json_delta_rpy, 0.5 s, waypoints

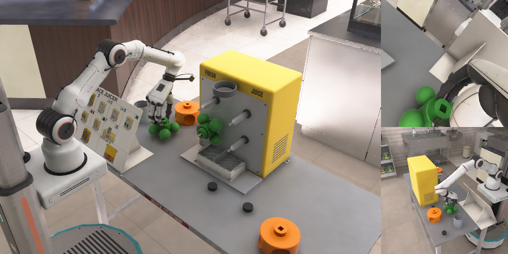R 605 7 97, -1 0 -100, -99 -11 1, 41, tips 21 35 176, 34 94 179, 8 100 178, -14 57 90, -30 56 81. Base. Camera -469 -1208 1135, 60 57 -56, 69 -73 -1

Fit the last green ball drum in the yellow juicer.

{"arm": {"position": {"x": 0.3, "y": -5.4, "z": 53.0}, "rotation": {"roll": -0.1, "pitch": -0.4, "yaw": -0.6}, "grip": 0.19, "thumb": {"thumb_x": 2.9, "thumb_y": 34.1, "thumb_z": -9.9}, "index": {"index_x": -2.2, "index_y": -16.5, "index_z": -5.6}, "middle": {"middle_x": 0.2, "middle_y": -17.5, "middle_z": -6.2}, "ring": {"ring_x": -0.3, "ring_y": 1.0, "ring_z": -7.9}, "little": {"little_x": -0.1, "little_y": 2.1, "little_z": -6.5}}, "base": {"forward": -0.2, "left": 0.2, "turn_left": 0.0}}
